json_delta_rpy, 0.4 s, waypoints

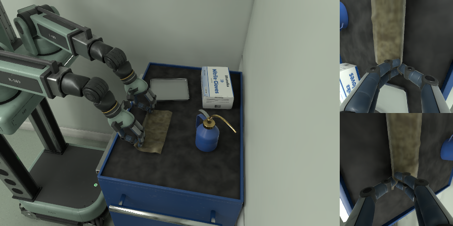R 598 -234 25, 47 0 -88, 88 0 47, 0, tips 0 -8 146, 12 3 147, -12 4 147. L 598 -58 24, 47 0 -88, -88 0 -47, 0, tips 0 13 144, 12 1 146, -12 -1 146. Camera 821 -793 733, -14 71 -69, 98 19 0

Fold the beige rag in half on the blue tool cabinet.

{"right": {"position": {"x": 0.0, "y": -0.4, "z": 0.1}, "rotation": {"roll": 0.0, "pitch": -0.2, "yaw": 0.0}, "grip": 0.20, "thumb": {"thumb_x": 0.0, "thumb_y": -18.0, "thumb_z": -0.1}, "index": {"index_x": 0.0, "index_y": 22.2, "index_z": -0.1}, "middle": {"middle_x": 0.0, "middle_y": 20.2, "middle_z": -0.1}}, "left": {"position": {"x": -0.2, "y": 0.5, "z": -0.2}, "rotation": {"roll": -0.1, "pitch": 0.0, "yaw": 0.1}, "grip": 0.20, "thumb": {"thumb_x": 0.0, "thumb_y": 14.0, "thumb_z": 1.0}, "index": {"index_x": 0.0, "index_y": -26.3, "index_z": 1.0}, "middle": {"middle_x": 0.0, "middle_y": -20.3, "middle_z": 1.0}}}
